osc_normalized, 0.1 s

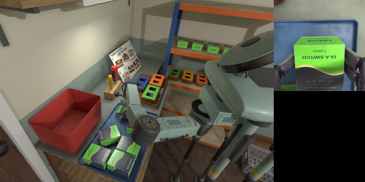R 640 -205 34, 16 -6 -99, -35 -94 -1, 98. Base. Camera 588 548 788, -3 -80 -60, -100 -1 6

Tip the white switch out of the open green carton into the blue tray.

[-0.002, 0.000, 0.001, 0.000, 0.000, 0.000, -0.64, 0.000, 0.000, 0.000]
